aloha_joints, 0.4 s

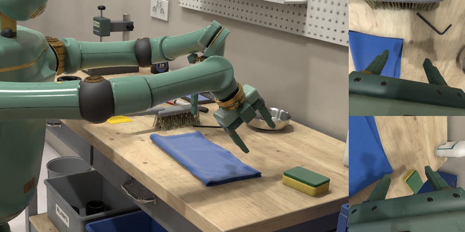R joints 108 -2 -86 46 -116 68 -95, 725 78 1004, 50 39 -77, 61 47 63, 79. L joints 99 47 -68 85 140 -140 39, 567 310 986, -1 -1 -100, 80 61 -1, 80. Torso joints 230. Camera 786 -1235 1459, -19 93 -31, 97 22 5
[1.729, 0.825, -1.181, 1.492, 2.452, -2.448, 0.674, 0.73, 1.878, -0.041, -1.496, 0.809, -2.031, 1.181, -1.664, 0.72, 0.230]

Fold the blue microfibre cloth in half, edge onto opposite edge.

[1.987, 0.819, -1.391, 1.447, 2.609, -2.438, 0.675, 1.00, 1.971, 0.021, -1.471, 0.906, -2.025, 1.281, -1.658, 1.00, 0.230]
